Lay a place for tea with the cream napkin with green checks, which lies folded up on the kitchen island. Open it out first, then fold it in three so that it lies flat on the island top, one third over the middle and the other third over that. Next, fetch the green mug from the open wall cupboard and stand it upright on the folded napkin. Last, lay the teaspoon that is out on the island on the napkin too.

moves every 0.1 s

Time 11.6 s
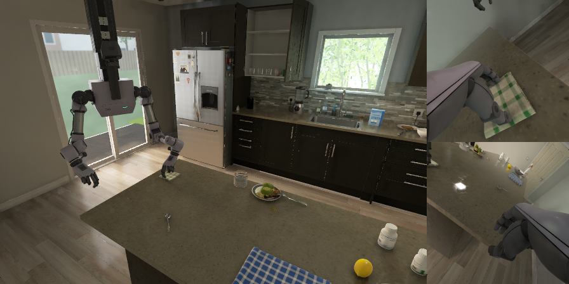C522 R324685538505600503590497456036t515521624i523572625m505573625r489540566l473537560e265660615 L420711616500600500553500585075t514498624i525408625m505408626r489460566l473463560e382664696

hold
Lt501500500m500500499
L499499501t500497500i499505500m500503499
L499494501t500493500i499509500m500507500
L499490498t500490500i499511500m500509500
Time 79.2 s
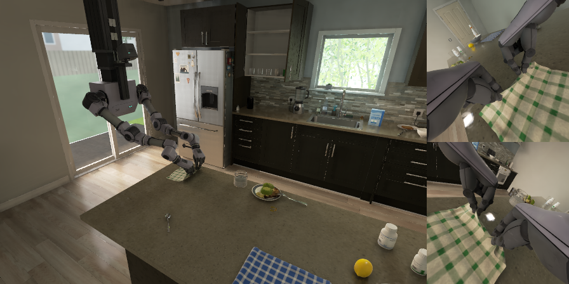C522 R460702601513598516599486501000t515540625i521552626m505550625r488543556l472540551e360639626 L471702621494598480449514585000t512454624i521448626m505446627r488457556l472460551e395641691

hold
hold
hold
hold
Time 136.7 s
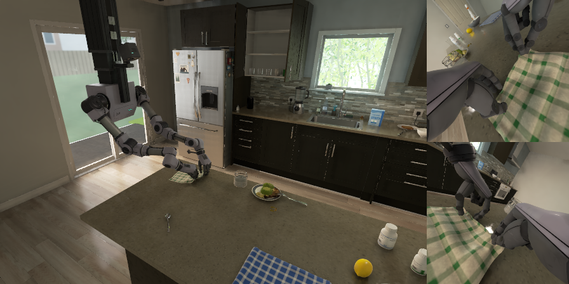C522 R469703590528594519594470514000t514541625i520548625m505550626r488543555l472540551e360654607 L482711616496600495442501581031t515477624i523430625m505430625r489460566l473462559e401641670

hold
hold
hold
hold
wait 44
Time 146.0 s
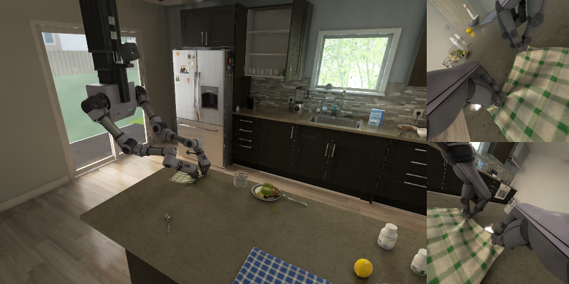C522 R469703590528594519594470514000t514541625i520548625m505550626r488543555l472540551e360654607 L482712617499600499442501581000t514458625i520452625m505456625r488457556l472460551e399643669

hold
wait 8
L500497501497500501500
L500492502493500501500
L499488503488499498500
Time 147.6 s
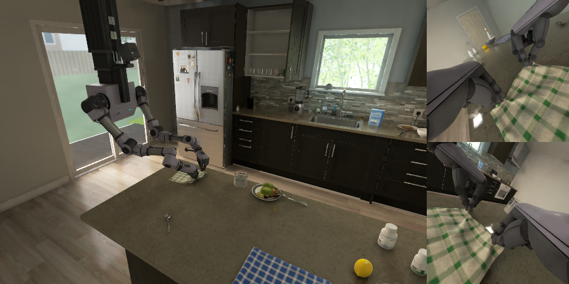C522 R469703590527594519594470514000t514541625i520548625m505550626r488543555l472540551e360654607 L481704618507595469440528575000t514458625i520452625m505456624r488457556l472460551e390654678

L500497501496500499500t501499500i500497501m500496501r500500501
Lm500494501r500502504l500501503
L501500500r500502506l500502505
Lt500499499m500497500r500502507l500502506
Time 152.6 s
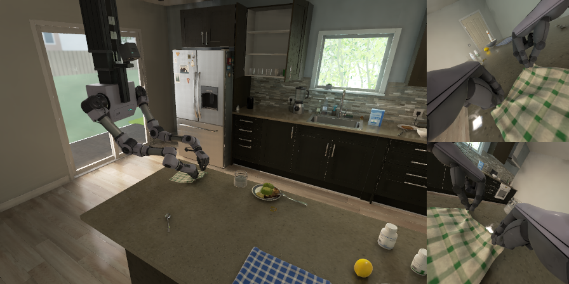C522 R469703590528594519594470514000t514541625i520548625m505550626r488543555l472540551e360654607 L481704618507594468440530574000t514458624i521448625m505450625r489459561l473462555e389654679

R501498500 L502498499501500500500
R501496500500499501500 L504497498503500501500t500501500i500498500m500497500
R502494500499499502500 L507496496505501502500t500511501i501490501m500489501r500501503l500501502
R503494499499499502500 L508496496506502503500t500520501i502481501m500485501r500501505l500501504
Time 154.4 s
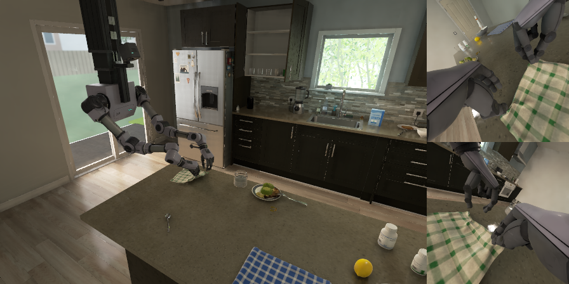C522 R470698590521596518595476518000t514541625i520548625m505550626r488543555l472540551e364651606 L488699615497599486442510580035t515478624i523428625m505428625r489460566l473463559e403641672

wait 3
B500499500
B493499500
B481500500
B472500500
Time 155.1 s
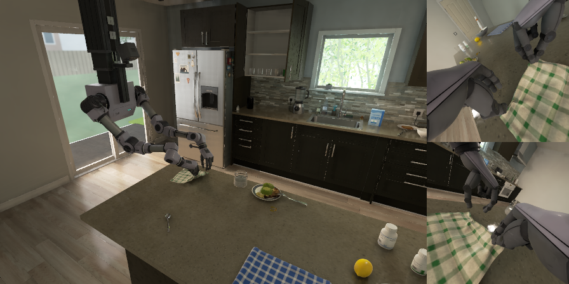C522 R468697591521596518595476518000t514541625i520548625m505550626r488543555l472540551e361651607 L485699616497599485442510580035t515478624i523428625m505428625r489460566l473463559e400641673

B475500501
B487500501
hold
hold
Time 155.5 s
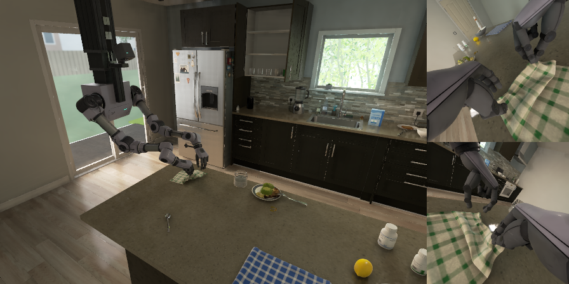C522 R461698594521596518595476518000t514541625i520548625m505550626r488543555l472540551e354651610 L478700619497599486441510580035t515478624i523428625m505428625r489460566l473463559e393641676

hold
hold
hold
hold
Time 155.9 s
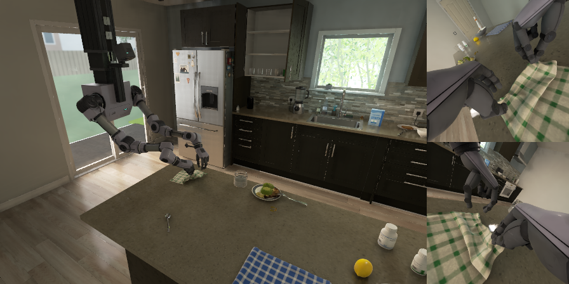C522 R461698594521596518595476518000t514541625i520548625m505550626r488543555l472540551e355651610 L478700619497599486441510580035t515478624i523428625m505428625r489460566l473463559e394641675

hold
hold
hold
hold
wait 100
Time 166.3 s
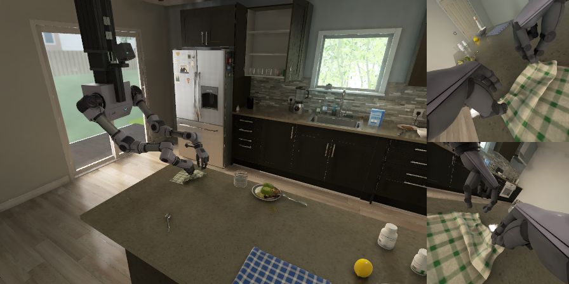C522 R461698594521596518595476518000t514541625i520548625m505550626r488543555l472540551e355651610 L478699619497599486441510580035t515478624i523428625m505428625r489460566l473463559e394641675

hold
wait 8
L498501495498500499500
L497502489495499498500
L495503483493499498500
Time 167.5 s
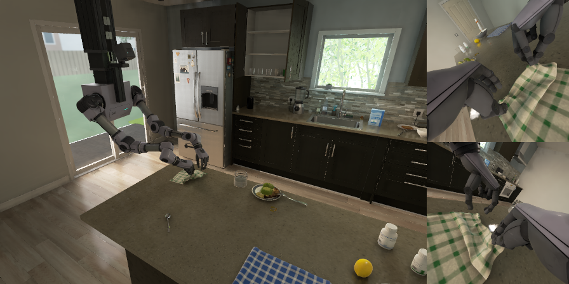C522 R461698594521596518595476518000t514541625i520548625m505550626r488543555l472540551e355651610 L478700617498599484441512580035t515478624i523428625m505428625r489460566l473463559e393642675

L495503480492499497500
L495503479491499497500
L494504480491499497500
L495506484493499498500
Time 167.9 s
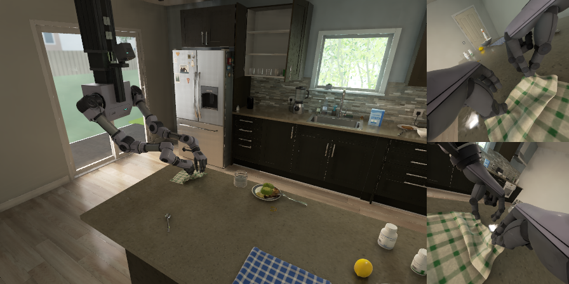C522 R461698594521596518595476518000t514541625i520548625m505550626r488543555l472540551e355651610 L476701607503595470441526576035t515478624i523428625m505428625r489460566l473463559e390642673

L497510489495499498500
L499512494497499499500
L500512498
L500510500
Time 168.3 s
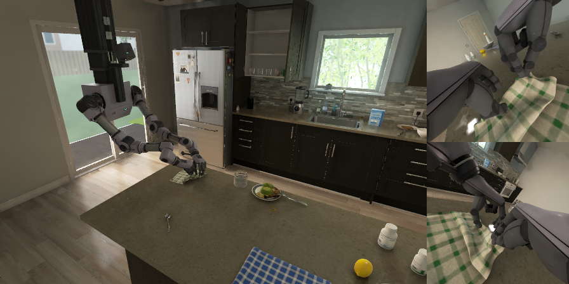C522 R461698594521596518595476518000t514541625i520548625m505550626r488543555l472540551e355651610 L475706604504594466440530574035t515478624i523428625m505428625r489460566l473463559e392641673

L500508501
hold
hold
hold
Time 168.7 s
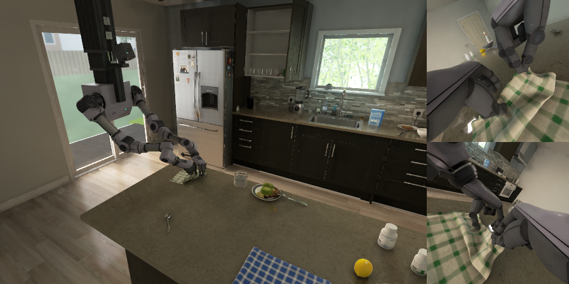C522 R461698594521596518595476518000t514541625i520548625m505550626r488543555l472540551e355651610 L475708604504594466440530574035t515478624i523428625m505428625r489460566l473463559e393640673

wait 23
Lt500501500
L500501500t500497500i500503500m500503500
Lt500496500i500504500m500505500
L500501499i500504500
L499502499t500497500i500504500m500505500
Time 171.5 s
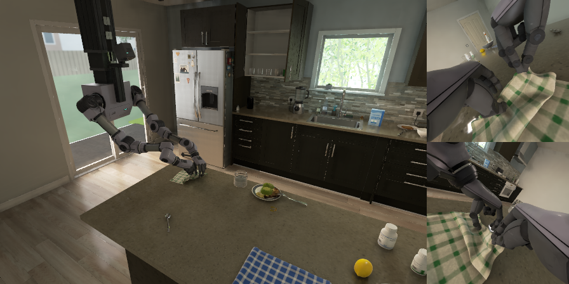C522 R461698594521596518595476518000t514541625i520548625m505550626r488543555l472540551e355651610 L475708604504594466440530574028t515475624i522432625m505433625r489460566l473463559e393639673

Lt500497500i500504500m500505500
L499502500i500504500m500505500
L499502500t500497500i500504500m500505500
Lt500497500i500504500m500505500
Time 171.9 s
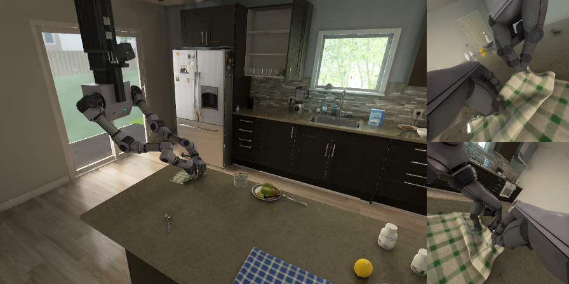C522 R461698594521596518595476518000t514541625i520548625m505550626r488543555l472540551e355651610 L475709604504594466440530574019t515472624i522437625m505439625r489460566l473463559e393639673

L499502500t500497500i500504500m500505500
Lt500497500i500504500m500505500
L500501499t500497500i500504500m500505500
Lt500496500i500505500m500505500
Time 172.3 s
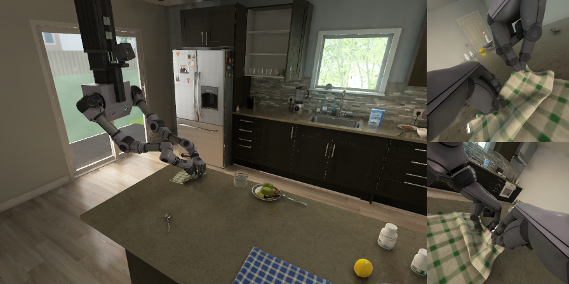C522 R461698594521596518595476518000t514541625i520548625m505550626r488543555l472540551e355651610 L474710604504594466440530574010t515468624i521442625m505445625r489460566l473463559e394639672

Li500505500m500505500
L500500500t500496500i500505500m500505500
Lt500496500i500505500m500505500
Li500505500
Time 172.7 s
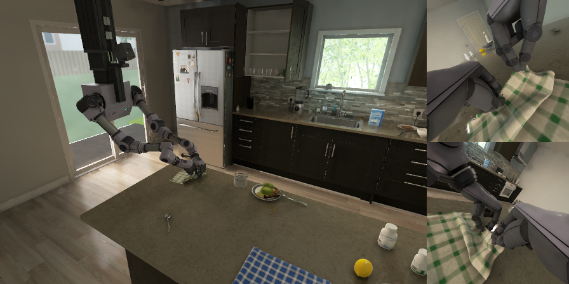C522 R461698594521596518595476518000t514541625i520548625m505550626r488543555l472540551e355651610 L474710604504594466440530574001t515465624i521447625m505451626r489460566l473463559e394639672

Lt500496500i500505499
Lt500495500i500505499
Lt500494500
Lt500493498m500504498
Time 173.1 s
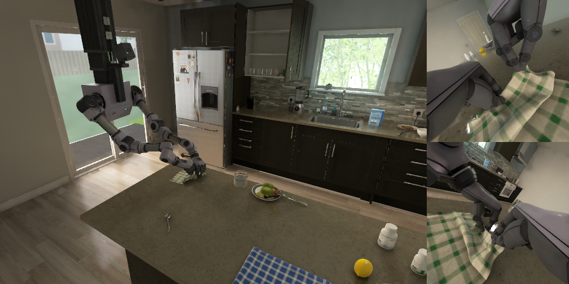C522 R461698594521596518595476518000t514541625i520548625m505550626r488543555l472540551e355651610 L474710604504594466440530574000t515464625i521450625m505451627r489460566l473463559e394639672

Lt502481493i499510496m500510494r500500498l500500498
Lt503470487i499516493m500515491r500500497
Lt504466484i499517492m500515490r500500497l500500497
Lr500500497
Lr500500497l500500498
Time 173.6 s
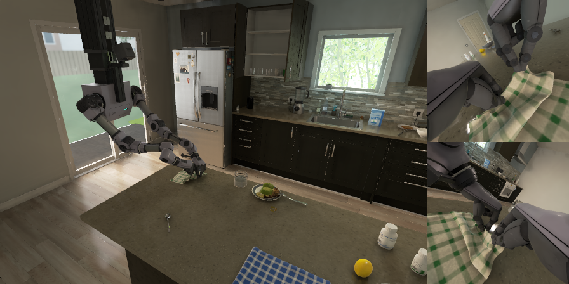C522 R461698594521596518595476518000t514541625i520548625m505550626r488543555l472540551e355651610 L474710604504594466440530574000t515463625i521451625m505454625r489460562l473463556e394639672

Lt504468485r500500497l500500498
Lr500499497l500500498
Lr500499497l500499498
Ll500499498
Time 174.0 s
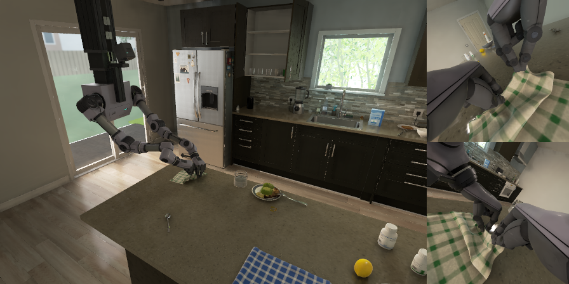C522 R461698594521596518595476518000t514541625i520548625m505550626r488543555l472540551e355651610 L474710604504594466440530574000t515462625i521451625m505454625r488459558l473462554e394639672

Lr500499498l500499498
Ll500499498
Lr500499499
Lr500499499l500499499
Ll500499499
Lm500513492
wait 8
L499495500
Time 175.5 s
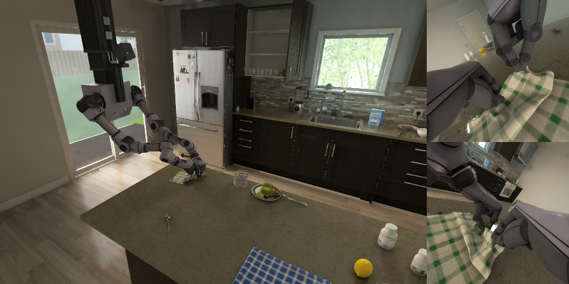C522 R461698594521596518595476518000t514541625i520548625m505550626r488543555l472540551e355651610 L474710604504594466440530574000t515461625i521451625m505454624r488457556l472460551e394639672

L498490501
L497489501
L497489501
L498492501
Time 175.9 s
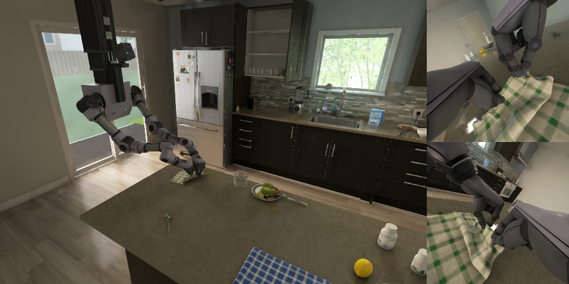C522 R461698594521596518595476518000t514541625i520547625m505550626r488543555l472540551e355651610 L474705604504594466440530574000t515461625i521451625m505454624r488457556l472460551e389643673

hold
hold
hold
hold
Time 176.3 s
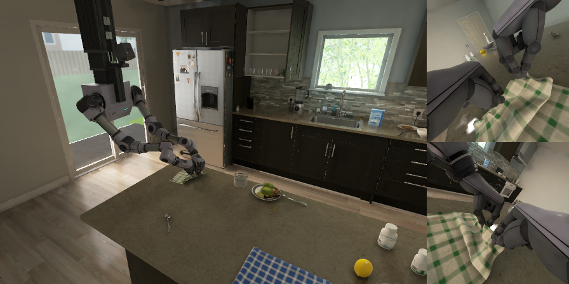C522 R461698594521596518595476518000t514541625i520547625m505550626r488543555l472540551e355651610 L473704604504594466440530574000t515461625i521451625m505454624r488457556l472460551e388644673

hold
hold
hold
hold
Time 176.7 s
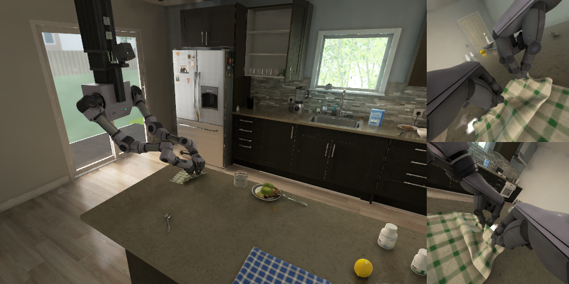C522 R461698594521596518595476518000t514541625i520547625m505550626r488543555l472540551e355651610 L473704604504594466440530574000t514460624i521450625m505455624r488457556l472460551e388644673

hold
hold
hold
hold
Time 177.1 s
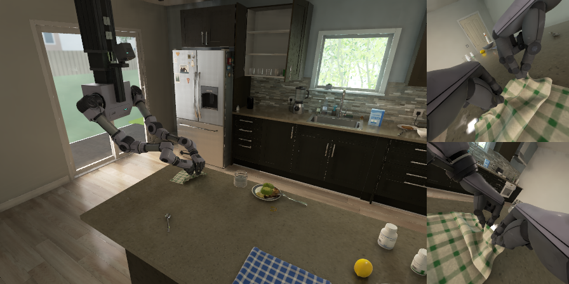C522 R461698594521596518595476518000t514541625i520547625m505550626r488543555l472540551e355651610 L473704604504594466440530574000t514460624i521450625m505455624r488457556l472460551e389644673

hold
hold
hold
hold
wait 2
